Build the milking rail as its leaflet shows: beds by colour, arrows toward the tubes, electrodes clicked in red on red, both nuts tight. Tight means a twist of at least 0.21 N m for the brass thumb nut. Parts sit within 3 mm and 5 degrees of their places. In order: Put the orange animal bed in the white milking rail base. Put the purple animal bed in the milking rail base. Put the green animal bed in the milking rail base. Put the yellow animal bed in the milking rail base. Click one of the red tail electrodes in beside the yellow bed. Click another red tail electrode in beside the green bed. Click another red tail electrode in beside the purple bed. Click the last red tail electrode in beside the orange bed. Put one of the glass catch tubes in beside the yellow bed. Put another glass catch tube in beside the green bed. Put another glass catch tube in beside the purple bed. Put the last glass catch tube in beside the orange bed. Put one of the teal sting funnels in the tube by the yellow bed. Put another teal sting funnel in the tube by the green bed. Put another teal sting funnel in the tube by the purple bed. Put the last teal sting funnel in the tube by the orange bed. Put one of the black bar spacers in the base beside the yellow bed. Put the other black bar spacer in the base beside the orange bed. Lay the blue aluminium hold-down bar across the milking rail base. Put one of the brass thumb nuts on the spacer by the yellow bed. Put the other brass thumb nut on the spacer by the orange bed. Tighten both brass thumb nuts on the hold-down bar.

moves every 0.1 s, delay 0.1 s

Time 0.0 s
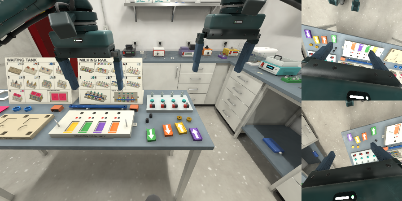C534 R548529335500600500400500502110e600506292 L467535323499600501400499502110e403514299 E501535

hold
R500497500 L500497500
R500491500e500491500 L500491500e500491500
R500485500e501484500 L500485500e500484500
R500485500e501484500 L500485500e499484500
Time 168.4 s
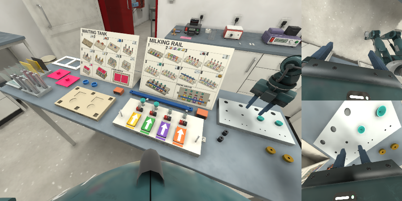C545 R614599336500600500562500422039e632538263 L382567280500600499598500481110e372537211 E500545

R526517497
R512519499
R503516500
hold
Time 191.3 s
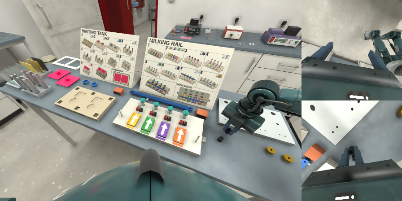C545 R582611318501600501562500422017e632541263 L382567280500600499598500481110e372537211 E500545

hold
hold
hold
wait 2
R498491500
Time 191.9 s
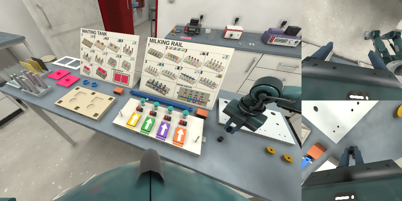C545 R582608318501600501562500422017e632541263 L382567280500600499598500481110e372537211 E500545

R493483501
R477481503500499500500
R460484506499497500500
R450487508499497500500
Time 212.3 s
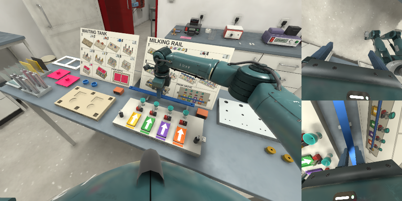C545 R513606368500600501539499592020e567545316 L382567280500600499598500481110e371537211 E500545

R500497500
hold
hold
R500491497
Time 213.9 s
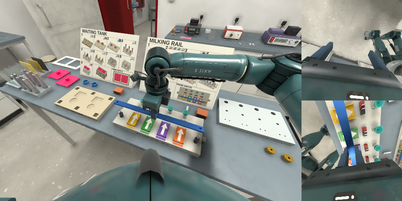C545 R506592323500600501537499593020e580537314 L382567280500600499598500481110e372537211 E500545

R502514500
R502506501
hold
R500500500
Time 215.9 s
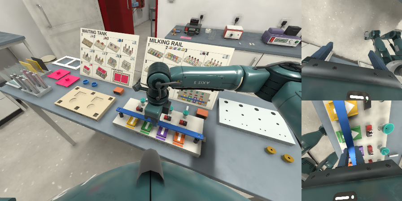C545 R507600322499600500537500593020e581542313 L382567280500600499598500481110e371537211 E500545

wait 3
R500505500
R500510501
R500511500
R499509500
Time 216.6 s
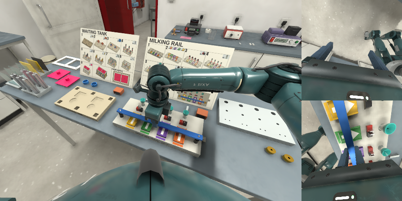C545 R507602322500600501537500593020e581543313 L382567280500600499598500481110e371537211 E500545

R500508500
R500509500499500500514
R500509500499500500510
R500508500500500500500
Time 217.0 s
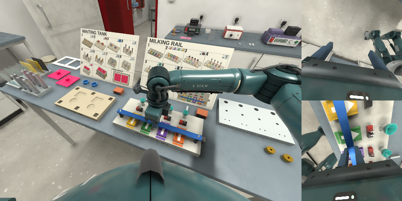C545 R507603322500600501537500593020e581544314 L382567280500600499598500481110e371537211 E500545

hold
R500497499
R500491500
R502482499500500500512
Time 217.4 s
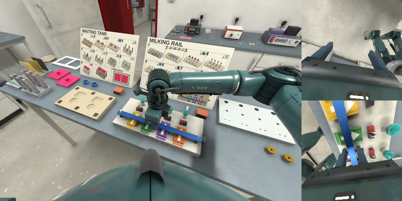C545 R507605322500600500537500593030e581545313 L382567280500600499598500481110e371537211 E500545

R512474497
R524473495
R539483494
R549496492
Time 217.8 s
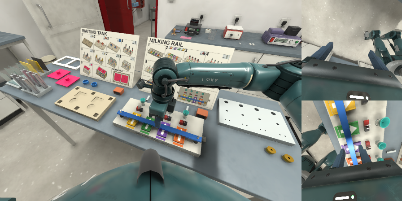C545 R512595321499600501537499593042e586540312 L382567280500600499598499481110e372537211 E500545

R552502489
R551503488
R552503489
R554504489e544498457
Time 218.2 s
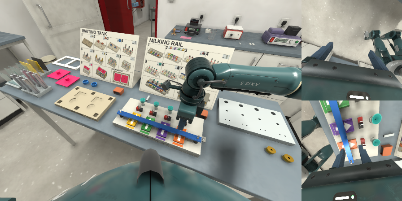C545 R533594317499600501537499593042e607540300 L382567280500600499598499481110e371537211 E500545

R554504489e541496453
R553503490
R553503492
R553505492
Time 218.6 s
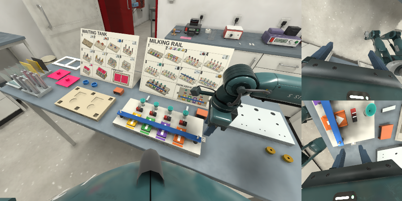C545 R557596312499600501537500593042e625539280 L382568280500600499598499481110e372537211 E500545

R553505491
R553504489
R554504489
R553504489
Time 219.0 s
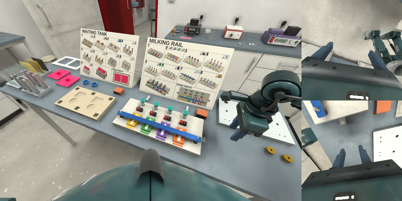C545 R580598308499600501537500593042e634538256 L382568280500600499598499481110e372537211 E500545

R552504490
R551503490
R551504489e500497465
R548507488e498500471
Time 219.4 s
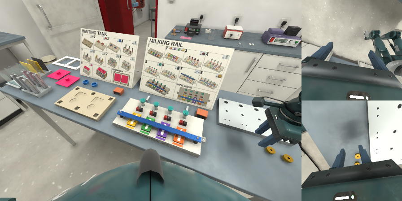C545 R603599304499600501537500593042e636536237 L382568280500600499598499481110e372537211 E500545

R534516492
R519526496
R508527498
R502521500
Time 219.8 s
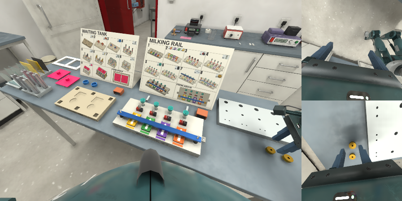C545 R618606300499600500537500593042e635535228 L382567280500600499598500481110e371537211 E500545

R500512500
R500504500
hold
hold
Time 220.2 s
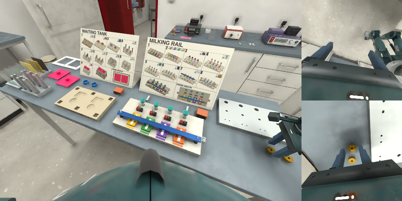C545 R618612300500600500537500593042e635535229 L382567280500600499598500481110e372537211 E500545

hold
R500505500
R500509500
R501511500
R501510500
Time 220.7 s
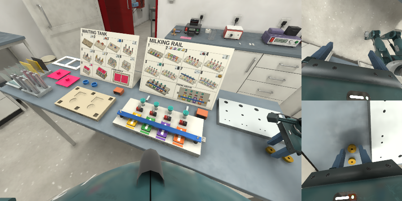C545 R619614300500600501537500593042e635535230 L382567280500600499598500481110e372537211 E500545

R500507500
hold
hold
R500500500500500500478
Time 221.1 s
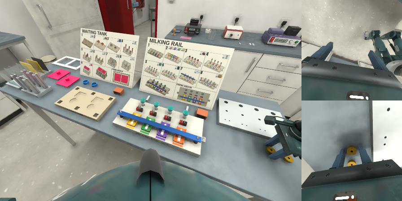C545 R619617300500600500537500593042e636535231 L382567280500600499598500481110e372537211 E500545

hold
hold
hold
R500498500
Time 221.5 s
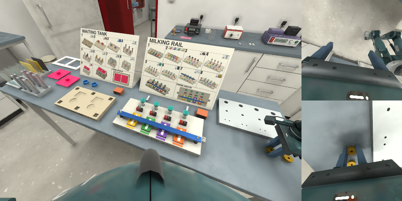C545 R619617300500600500537500593027e636535231 L382567280500600499598500481110e372537211 E500545

R500492501
R500485501500500500490
R500483500
R500483500
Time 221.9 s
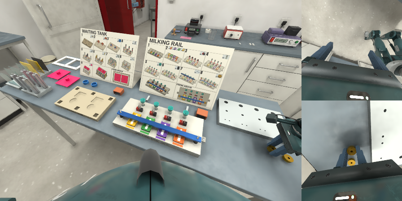C545 R619614300500600500537500593026e635535230 L382567280500600499598500481110e371537211 E500545

R500490500
hold
hold
R500500500
hold
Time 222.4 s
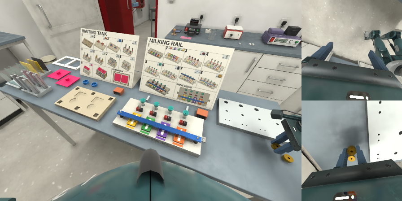C545 R619609300500600500537500593026e635535229 L382567280500600499598500481110e372537211 E500545

hold
R498491501
R493483502
R478482505
R461485509
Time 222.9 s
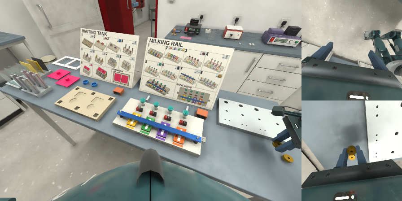C545 R616605301500600500537500593026e635535229 L382567280500600499598500481110e371537211 E500545

R451489512
R447492513
R446494513
R446494513
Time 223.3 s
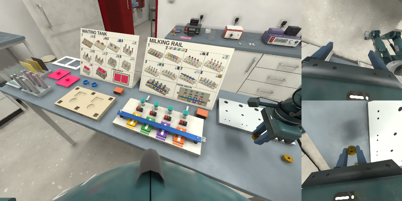C545 R598601305500600500537500593026e636537241 L382567280500600499598500481110e372537211 E500545

R446495515e491504554
R445496517e486502557
R445497516e480501558
R445498514
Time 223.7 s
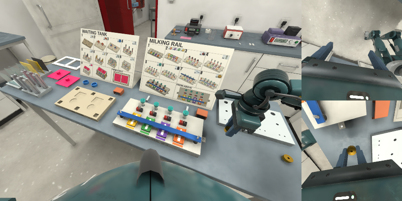C545 R571598312500600500537500593026e632539264 L382568280500600499598500481110e372537211 E500545

R447496514
R448495514
R448493513
R447492512
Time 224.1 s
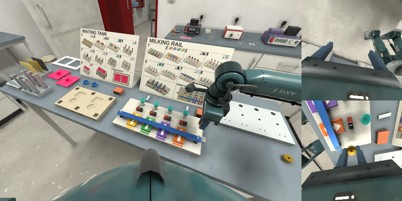C545 R548597318500600500537500593026e619540287 L382567280500600499598500481110e371537211 E500545

R447492513e457495539
R448493515
R448494514
R446495512
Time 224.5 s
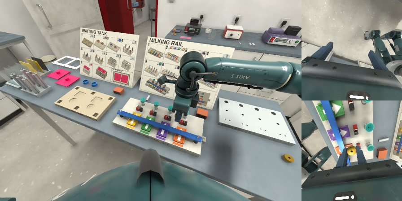C545 R526593324500600500537500593026e601538304 L382567280500600499598500481110e371537211 E500545

R445495512
R445495514
R445494514
R444493513
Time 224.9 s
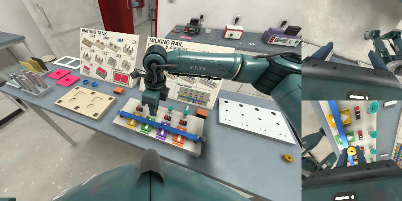C545 R502591330500600500537500593026e578537314 L382567280500600499598500481110e371537211 E500545

R445494512
R447495512
R448497512
R452500511
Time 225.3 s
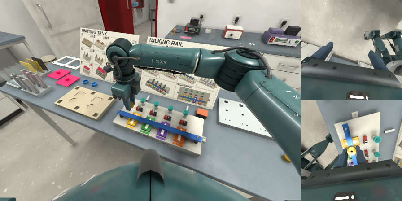C545 R478588334500600500537500593026e553536317 L382567280500600499598500481110e371537211 E500545

R469510509
R487519507
R498520504
R502514501
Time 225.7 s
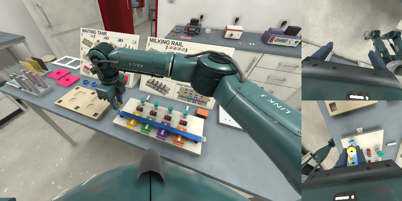C545 R467594337500600500537500593026e538537314 L382567280500600499598500481110e371537211 E500545

R502507500
R501502500
hold
hold
hold
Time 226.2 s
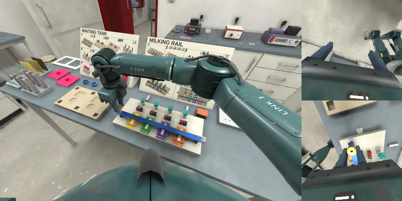C545 R467596338500600500537500593026e538539314 L382567280500600499598500481110e371537211 E500545

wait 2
R501500501
hold
R501500500
R501501499
R500502499
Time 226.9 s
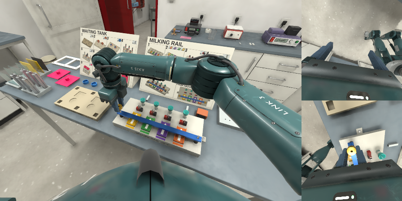C545 R467596338500600500537500593026e539539314 L382567280500600499598500481110e371537211 E500545

R499503500
R499503500
R500503500
hold
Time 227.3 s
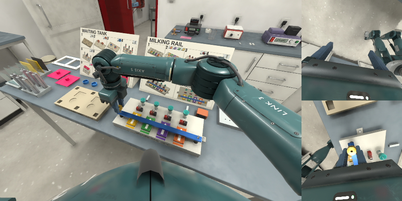C545 R467597338500600500537500593026e538540314 L382567280500600499598500481110e371537211 E500545

hold
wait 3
R502497500
R502494500
R501494500
